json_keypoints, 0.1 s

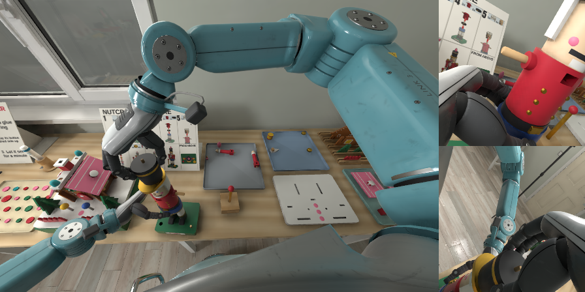R 321 81 365, 0 1 -100, -20 98 1, 45, tips 13 16 124, 24 73 125, 6 78 125. L 324 86 155, -27 -90 -34, -96 28 1, 48, tips 16 -14 124, 24 -76 126, 6 -77 126. Base. Head -16 48. Camera 111 -22 624, 64 -18 -74, -28 -96 0
{"right": {"points": [320.9, 80.0, 485.1, 327.0, 49.0, 364.9, 314.2, 112.3, 365.3], "thumb": [12.8, 16.4, 124.1], "index": [24.0, 73.4, 124.9], "middle": [6.2, 78.3, 125.0]}, "left": {"points": [356.1, 194.0, 195.6, 291.6, 95.1, 155.5, 356.8, 76.2, 154.9], "thumb": [15.7, -13.6, 124.4], "index": [23.8, -76.5, 125.8], "middle": [6.1, -76.5, 126.0]}, "base": [0.0, 0.0, 0.000], "head": [-0.279, 0.839]}

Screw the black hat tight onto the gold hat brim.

{"right": {"points": [317.7, 80.2, 483.1, 320.4, 55.5, 363.1, 315.1, 104.9, 363.1], "thumb": [21.8, 39.4, 119.1], "index": [22.2, 64.6, 123.5], "middle": [5.2, 65.1, 122.0]}, "left": {"points": [355.6, 193.9, 195.4, 299.0, 92.6, 155.1, 350.1, 78.1, 154.7], "thumb": [16.3, -36.7, 120.4], "index": [23.2, -64.6, 123.5], "middle": [5.8, -64.6, 122.7]}}
